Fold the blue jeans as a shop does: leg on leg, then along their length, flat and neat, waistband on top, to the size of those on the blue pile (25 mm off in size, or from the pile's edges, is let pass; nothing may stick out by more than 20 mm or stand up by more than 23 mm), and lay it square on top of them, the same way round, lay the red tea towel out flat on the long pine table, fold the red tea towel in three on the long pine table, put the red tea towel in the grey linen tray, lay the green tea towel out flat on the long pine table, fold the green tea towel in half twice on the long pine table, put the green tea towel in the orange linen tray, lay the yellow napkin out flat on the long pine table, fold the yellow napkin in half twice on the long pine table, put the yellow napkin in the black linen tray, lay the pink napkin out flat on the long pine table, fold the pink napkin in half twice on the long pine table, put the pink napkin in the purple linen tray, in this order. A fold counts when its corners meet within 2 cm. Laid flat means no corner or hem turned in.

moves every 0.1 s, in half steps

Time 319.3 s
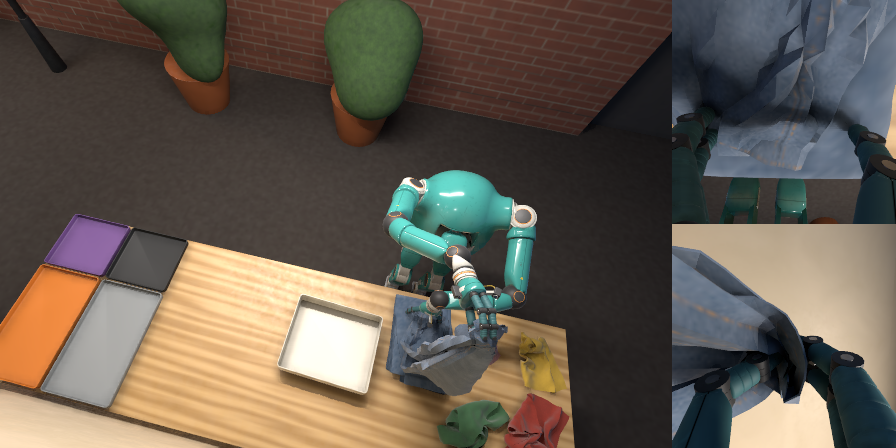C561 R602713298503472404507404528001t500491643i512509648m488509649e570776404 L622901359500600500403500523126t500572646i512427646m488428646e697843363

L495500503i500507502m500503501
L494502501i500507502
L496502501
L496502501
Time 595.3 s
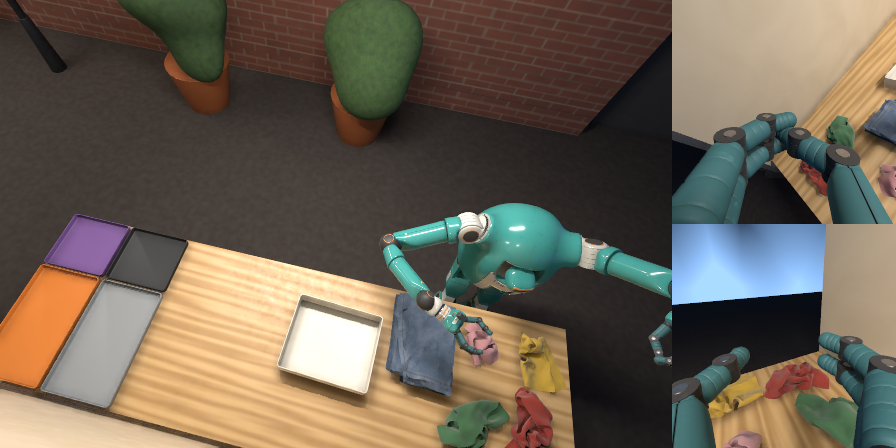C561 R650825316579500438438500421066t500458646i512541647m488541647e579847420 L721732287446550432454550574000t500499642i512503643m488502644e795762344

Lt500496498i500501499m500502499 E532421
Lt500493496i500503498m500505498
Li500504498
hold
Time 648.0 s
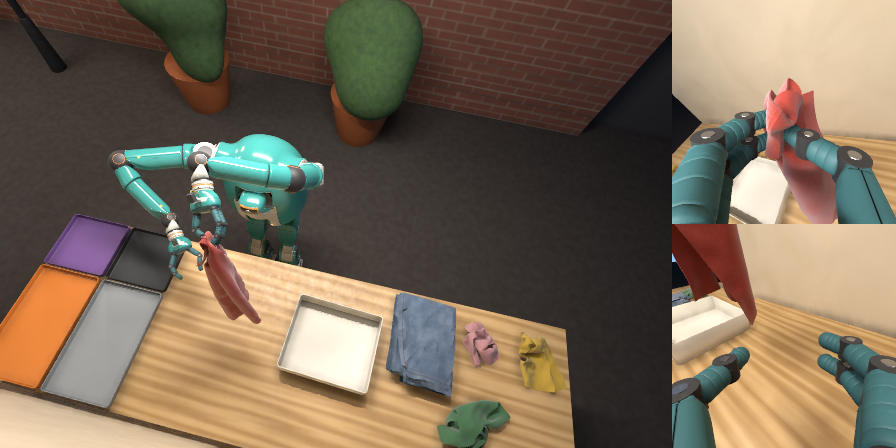C561 R375854388544526414411500455066t500458646i512541647m488541647e302807487 L426741368519534408406532492004t500506641i512484647m488487646e480754434

hold
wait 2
R506498501500498500500
R516496501500494498500
R531494500497488497500
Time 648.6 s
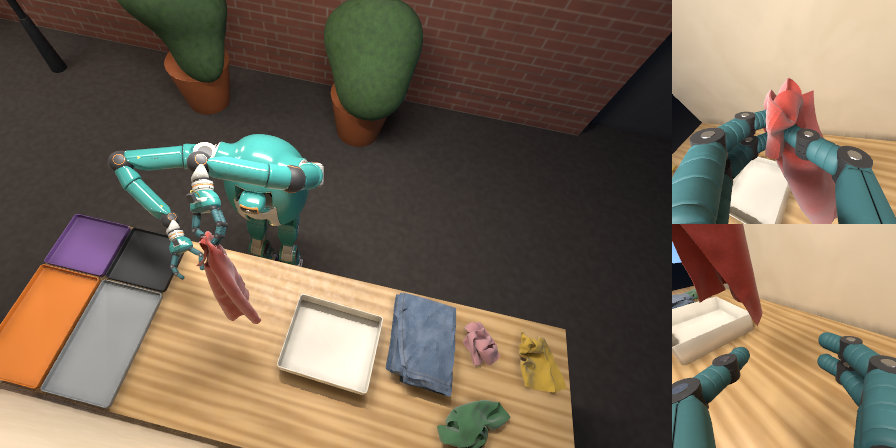C561 R377854388547525415412500452066t500458646i512541647m488541647e302807486 L426741368519534408406532492004t500506641i512484647m488487646e480754434

R541494501497484495500
R552492503496480493500e504516481
R559490506494474493500e503520477
R566490510494472493500e505528474
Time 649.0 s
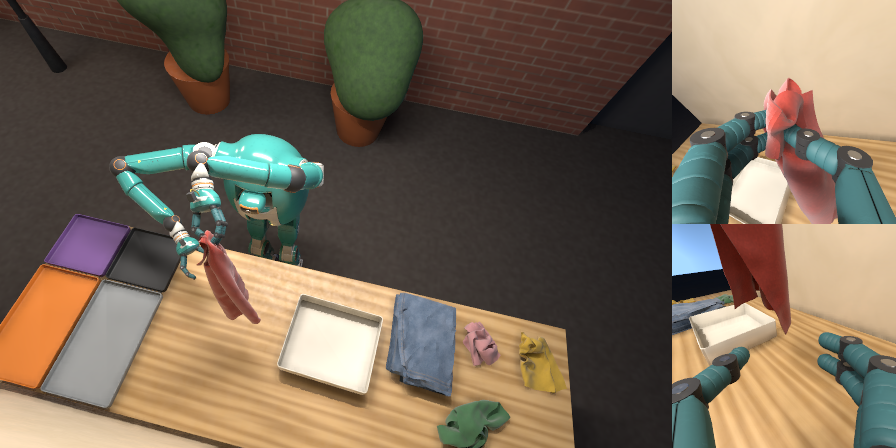C561 R389852390561520423422502438066t500458646i512541647m488541647e303810482 L426741368519534408406532492004t500506641i512484647m488487646e480754434

R568498514497470495500e505536474
R568492514497470497500e507538476
R565504515500472498500e507546474
R558510514500474500500e509552476
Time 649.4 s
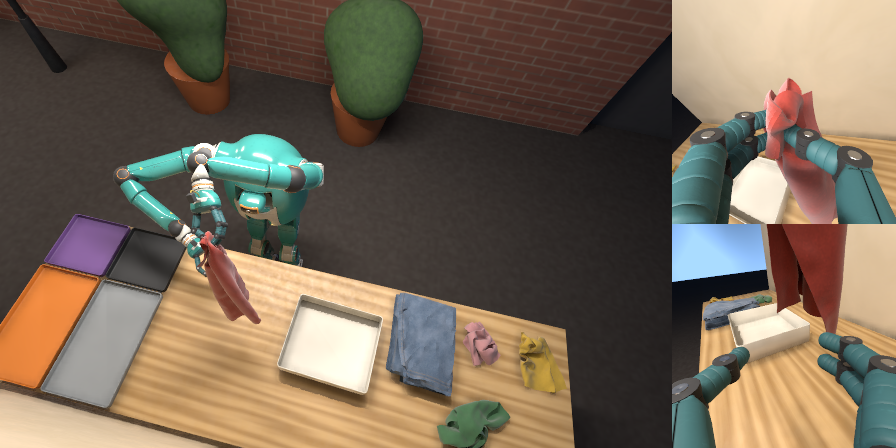C561 R404852393577517438437503423066t500458646i512541647m488541647e304819476 L426741368520534408406532492004t500506641i512484647m488487646e480755434

R549508508498478502500e510552479
R539512502499484504500e510556481
R530518496501490506500e513560483
R519516486502496508500e514558487
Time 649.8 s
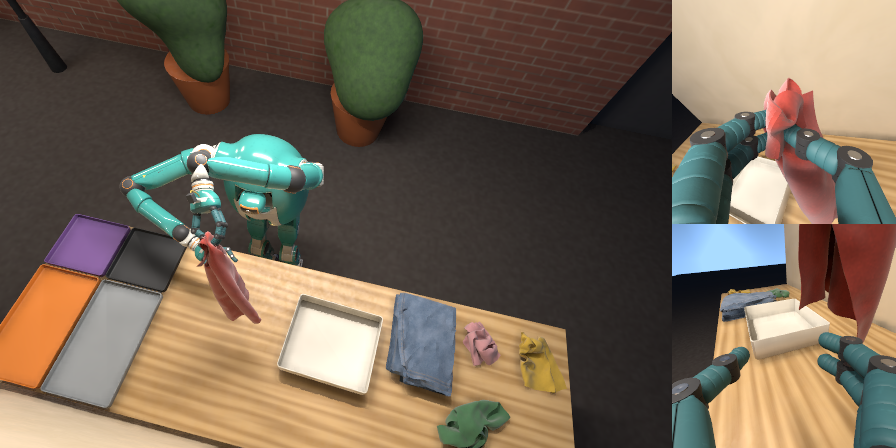C561 R412855393582520447445501416066t500458646i512541647m488541647e307831472 L426741368519534408406532492004t500506641i512484647m488487646e480754434

R507516474500504508500e514558491
R497516468499510506500e515558495
R486516462501514506500e514554499
R477512460501518504500e515552501
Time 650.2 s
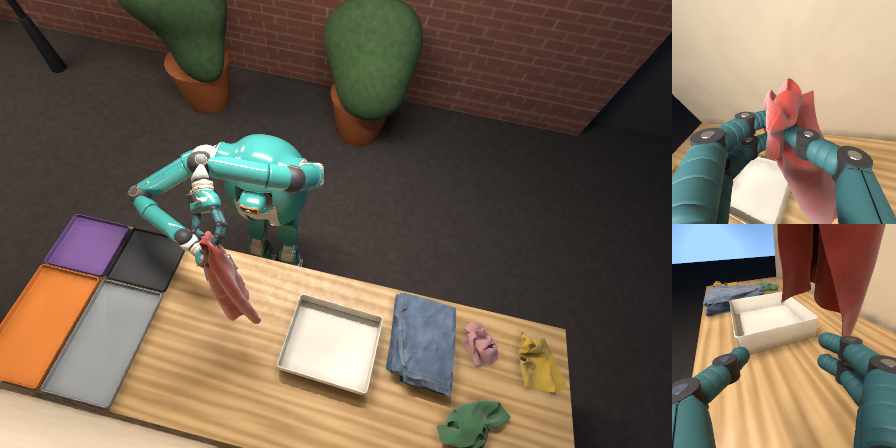C561 R410858386577525441439499421066t500458646i512541647m488541647e310843471 L426741368519534408406532492004t500506641i512484647m488487646e480754434

R473512459502522502500e515548503
R469510460502524502500
R467504462500522500500
R469506470500520500500
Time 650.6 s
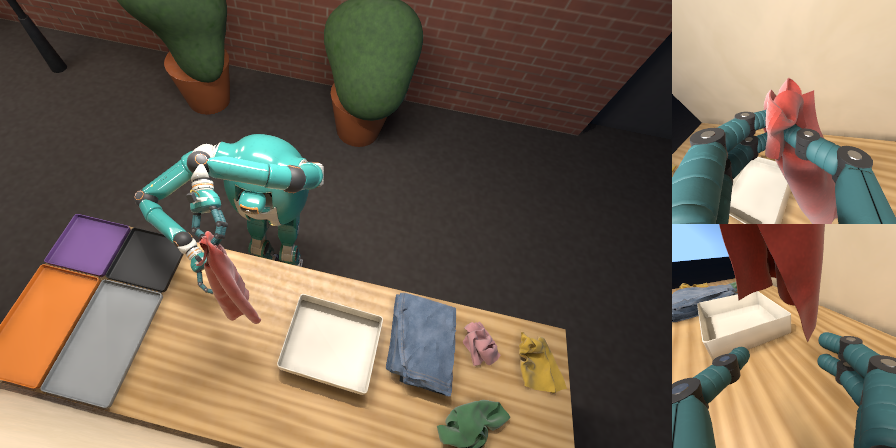C561 R403860377566526429427499432066t500458646i512541647m488541647e313852472 L426741368519534408406532492004t500506641i512484647m488487646e480754434

R475504477502516500500e507522505
R482502483500512500500e505512503
R490502492500506500500e502508502
Re500506502
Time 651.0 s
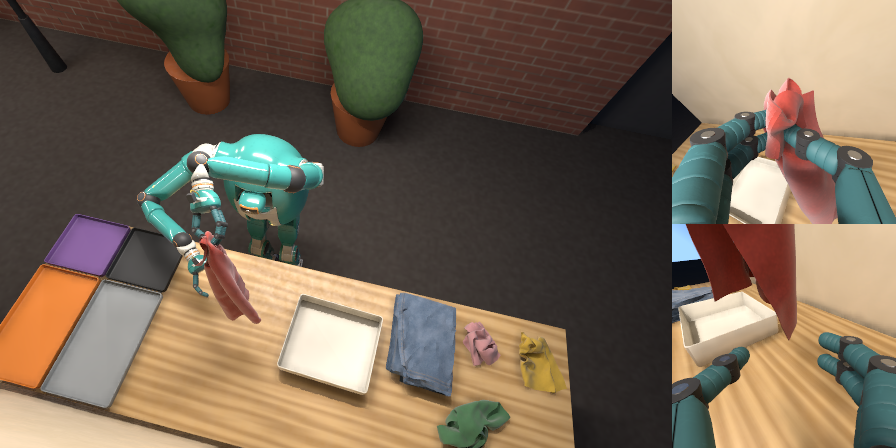C561 R400861374561526425422500437066t500458646i512541647m488541647e314855472 L426741368519534408406532492004t500506641i512484647m488487646e480754434

hold
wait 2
R500500500
hold
R502500498t500505500i500495500m500495500
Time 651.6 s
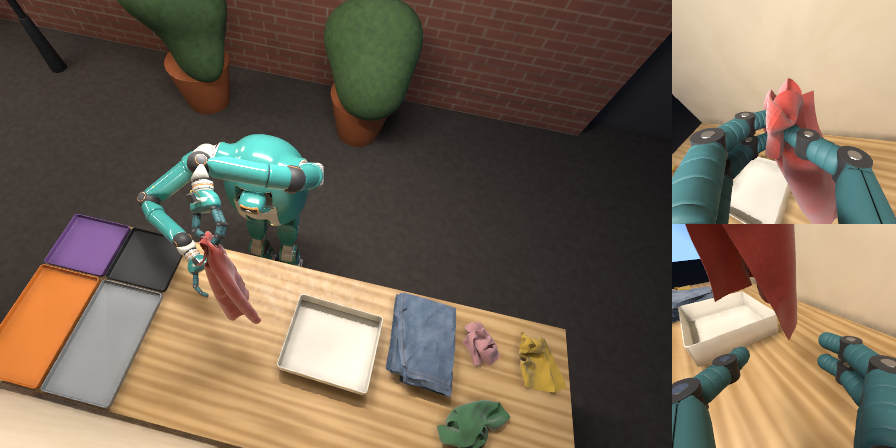C561 R400861374561526425422500437066t500458646i512541647m488541647e314856472 L426741368519534408406532492004t500506641i512484647m488487646e480754434

R507502492t500508500i500493500m500493500
R514504487t500508499i500494499m500494499
R522508479t500503500i500497500m500497500
R525512472t500505500i500495500m500495500
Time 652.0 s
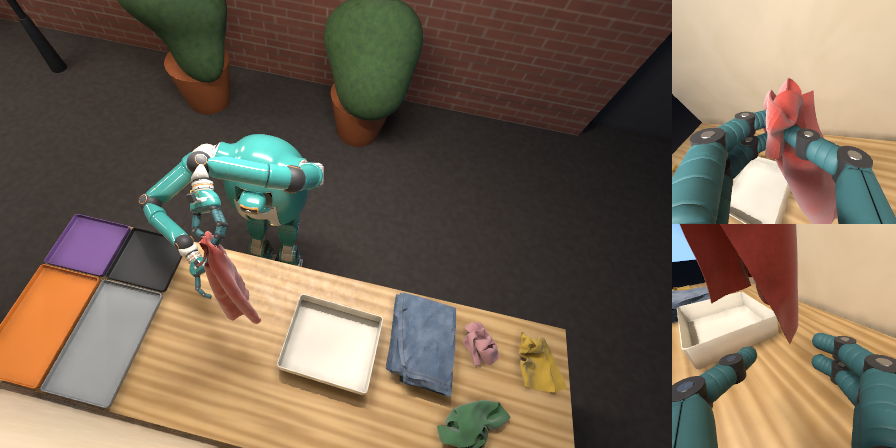C561 R403862371561526425422500437052t500465645i512535646m488535646e317857469 L426741368520534408406532492004t500506641i512484647m488487646e480754434

R526512468
R523510464t500506499i500495499m500495499
R521508463t500516496i500488498m500488498
R521506463t500505499i500497499m500497499
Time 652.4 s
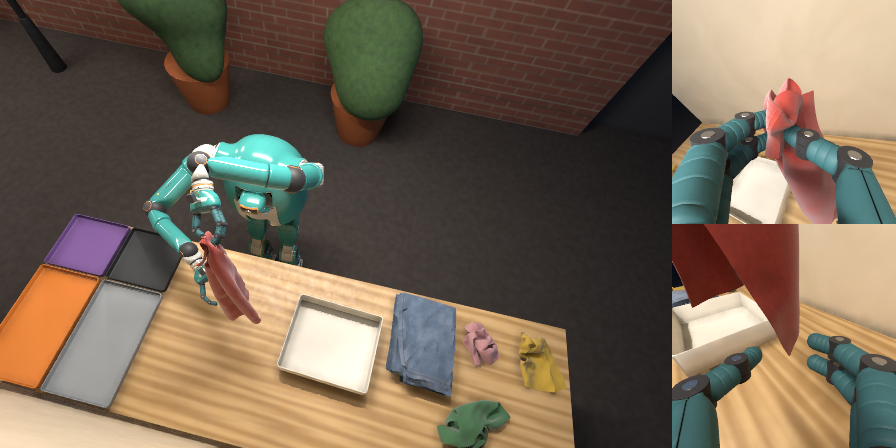C561 R408864364561526425422500437038t500473644i512528646m488528646e322859462 L426741368520534408406532492004t500506641i512484647m488487646e480754434

R520506461t500496501i500502501m500502501
R516506460
R512504469i500503501
R507500478
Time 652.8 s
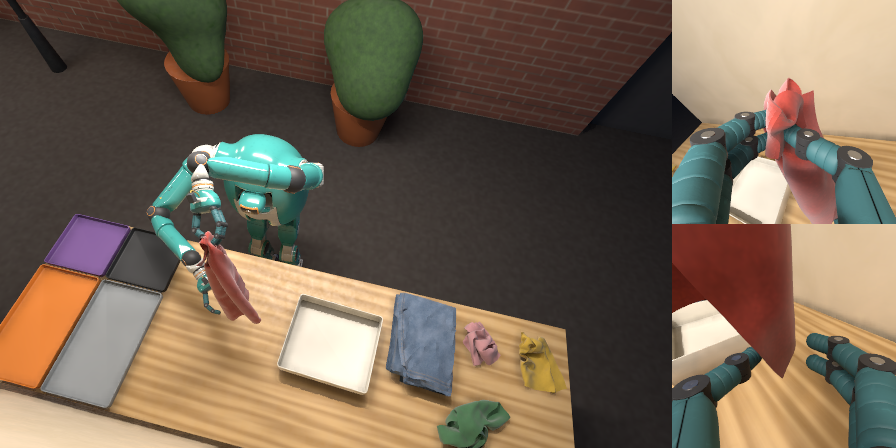C561 R412865356561526425422500437042t500470645i512529647m488529647e328858456 L426741368520534408406532492004t500506641i512484647m488487646e480754434

hold
hold
Rt500501500i500499500m500499500
Rt500505500i500495500m500495500
